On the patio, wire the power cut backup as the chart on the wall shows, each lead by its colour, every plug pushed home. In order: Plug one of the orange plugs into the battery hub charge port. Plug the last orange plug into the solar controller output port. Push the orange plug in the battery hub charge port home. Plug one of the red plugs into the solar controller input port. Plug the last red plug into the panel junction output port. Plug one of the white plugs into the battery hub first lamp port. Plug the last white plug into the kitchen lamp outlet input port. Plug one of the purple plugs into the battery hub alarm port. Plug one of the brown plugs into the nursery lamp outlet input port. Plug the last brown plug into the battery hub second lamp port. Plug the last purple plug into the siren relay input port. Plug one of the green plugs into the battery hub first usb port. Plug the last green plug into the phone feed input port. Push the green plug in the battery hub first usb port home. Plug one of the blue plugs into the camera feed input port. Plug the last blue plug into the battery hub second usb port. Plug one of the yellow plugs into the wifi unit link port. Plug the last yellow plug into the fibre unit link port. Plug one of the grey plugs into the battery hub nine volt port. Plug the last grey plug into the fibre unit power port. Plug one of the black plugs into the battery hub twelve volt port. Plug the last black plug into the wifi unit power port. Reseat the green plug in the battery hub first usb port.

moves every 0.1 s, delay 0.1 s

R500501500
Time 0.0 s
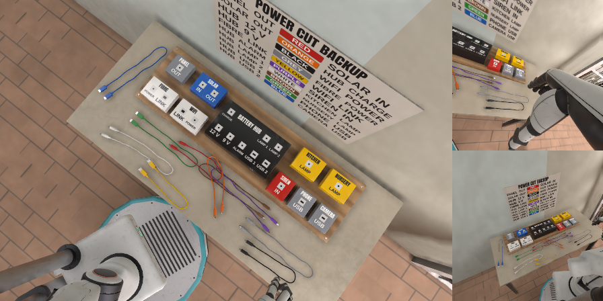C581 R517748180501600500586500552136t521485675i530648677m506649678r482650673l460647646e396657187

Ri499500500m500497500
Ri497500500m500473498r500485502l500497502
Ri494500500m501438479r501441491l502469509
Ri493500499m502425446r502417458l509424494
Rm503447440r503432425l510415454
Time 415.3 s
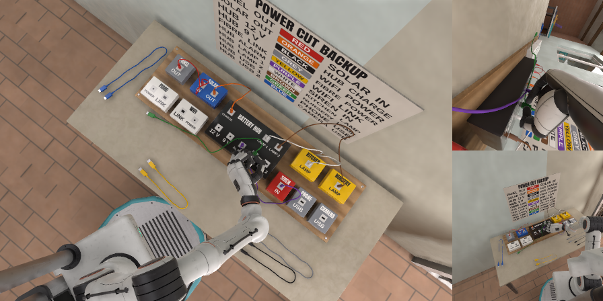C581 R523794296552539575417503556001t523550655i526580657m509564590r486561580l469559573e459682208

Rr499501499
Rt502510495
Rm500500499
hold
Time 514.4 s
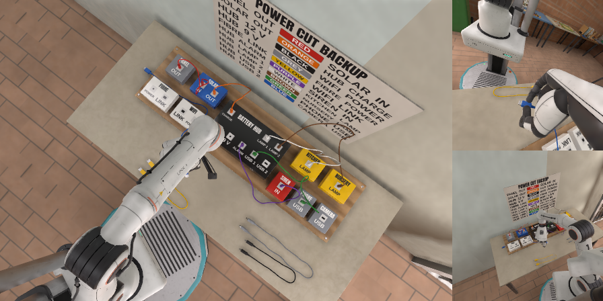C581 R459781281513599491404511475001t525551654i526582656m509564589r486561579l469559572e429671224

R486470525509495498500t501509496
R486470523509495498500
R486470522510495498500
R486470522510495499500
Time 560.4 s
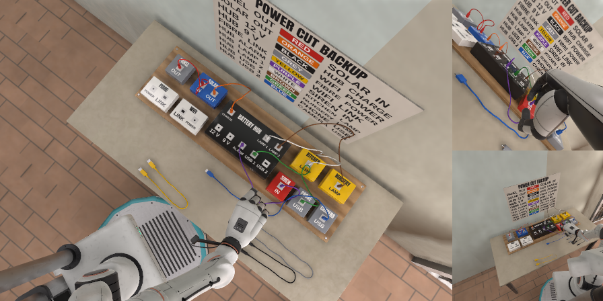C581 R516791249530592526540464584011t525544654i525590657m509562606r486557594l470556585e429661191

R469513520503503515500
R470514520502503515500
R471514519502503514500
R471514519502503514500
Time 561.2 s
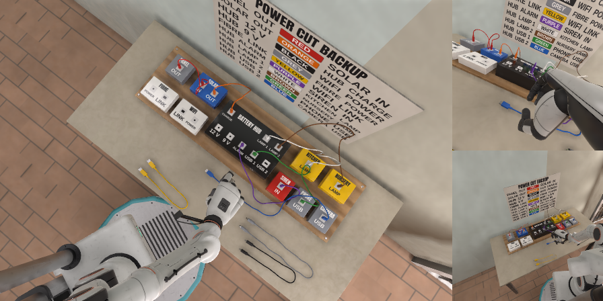C581 R487803267490595530562483577011t525544654i525590657m509562606r486557594l470556585e428662197

R476512515499502510500
R483509510500501507500
R490505507500501505500
R495502503
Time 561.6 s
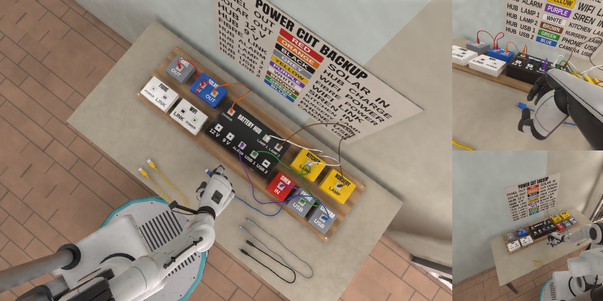C581 R478807273478593529566492575011t525544654i525590657m509562606r486557594l470556585e429663201

hold
hold
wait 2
R500502500
hold
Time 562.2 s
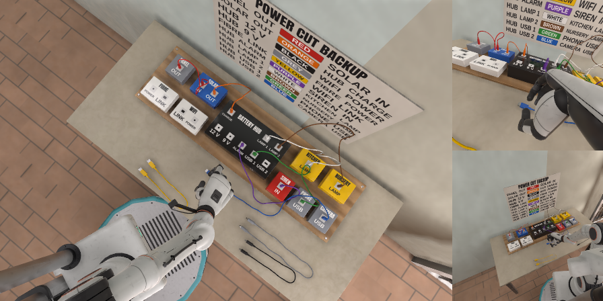C581 R477807273477593529566493575011t525544654i525590657m509562606r486557594l470556585e429663201

R500502499
R500502499
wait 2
R500503500
R501504501
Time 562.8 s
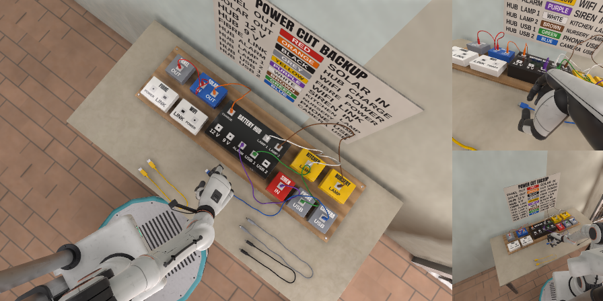C581 R477807273477593529566493575011t525544654i525590657m509562606r486557594l470556585e430663201

R502507503
R503510504
R504512505
R504512505
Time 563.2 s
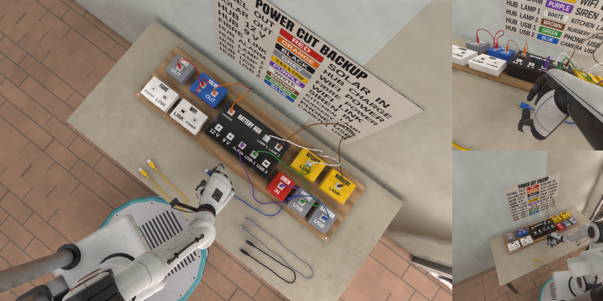C581 R478809274476593529566493575011t525544654i525590657m509562606r486557594l470556585e432664203

R503513505500499500500
R504512505
R504511505
R503510504
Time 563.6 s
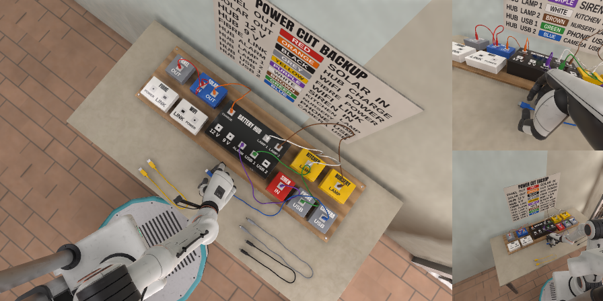C581 R480814277476593529565494576011t525544654i525590657m509562606r486557594l470556585e438667207

R502507502
R501505501
hold
hold
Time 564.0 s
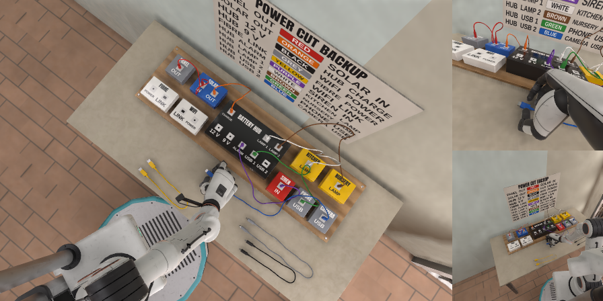C581 R481817278476593529565494576011t525544654i525590657m509562606r486557594l470556585e441669209

R500501499
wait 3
R500502500
hold
R500503500
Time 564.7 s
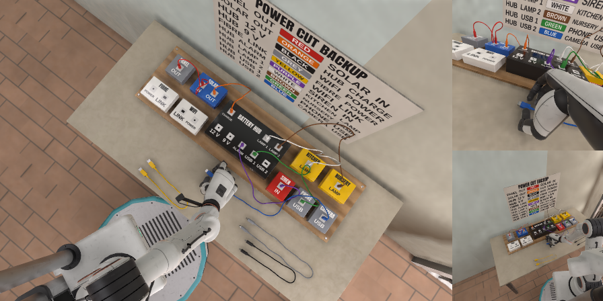C581 R481818278476593529565493575011t525544654i525590657m509562606r486557594l470556585e441670209

hold
hold
R500502499
R500503499
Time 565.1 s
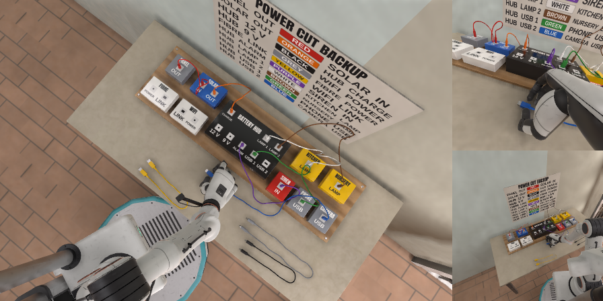C581 R481818278476593529565493575011t525544654i525590657m509562606r486557594l470556585e441670210

hold
R500502500
hold
R499502500
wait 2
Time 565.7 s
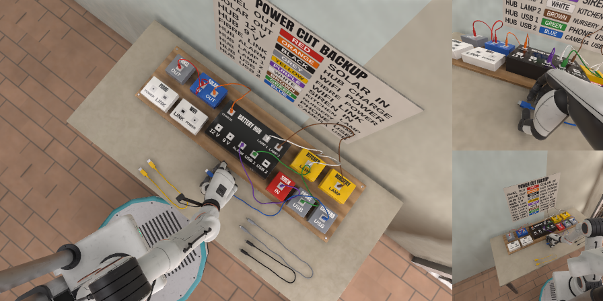C581 R481819278476593529565493575011t525544654i525590657m509562606r486557594l470556585e442670210

Rt500503500i500497500
Rt500505500i500495500
Ri500495500
Ri501495500
Rt500502501i501495500
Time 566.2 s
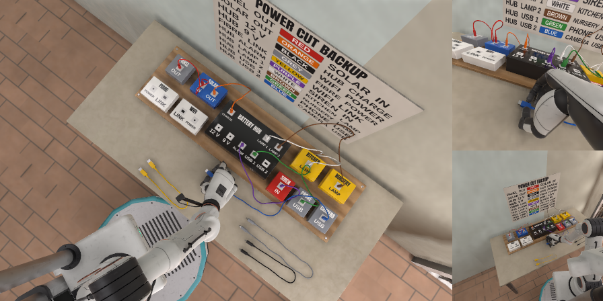C581 R481819278476593529565493575005t525548654i525586657m509562606r486557594l470556585e442670210

Ri501495500
Rt500499500i500499499
Rt500502498i500497498m500500498r500500498l500500498
Rt500504497i500495497m500499495r500500496l501500496
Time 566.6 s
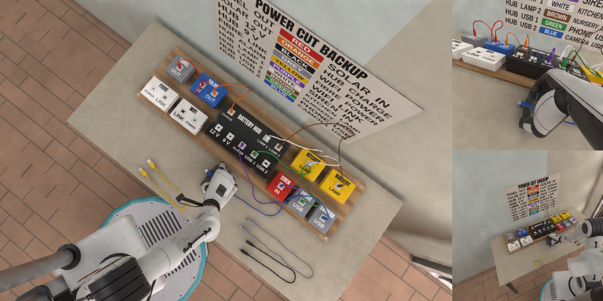C581 R481819278476593529565493575002t525549655i526582657m509562606r486557594l470556585e442670210

Rt500505497r500500496
Rt500504499m500500495r500500496l501501496
Rt500503500i500498500m500500495r500500496l501501496
R500502500r500500496
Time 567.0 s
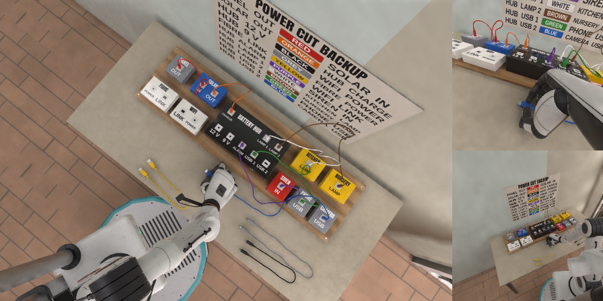C581 R481819278476593529565493575001t524549654i526581656m509561600r486557590l470556580e442670210

Ri500497499m500500496r500501496l500501497
Rm500501497
Rt501504499i501496498m500501497r499501497l500501498
R500502500t501504498m500501497r499501497l500501498
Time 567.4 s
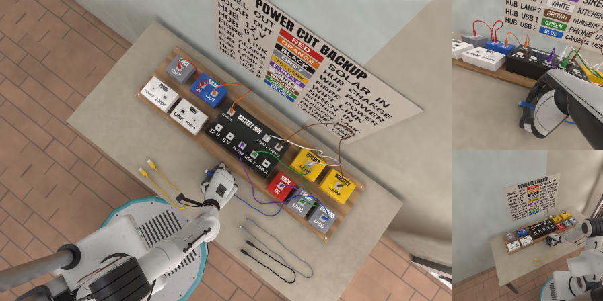C581 R481819278476593529565493575001t524549654i526581657m509562595r486557585l470558576e442670210

Rt501505498i501495498m500501497l500501498
Rt501506498m500501497r500502498l500501498
Rt501505498m500501498r500502498
Rt501506498r500502498
Ri501494497m500501499r500502498l500500499
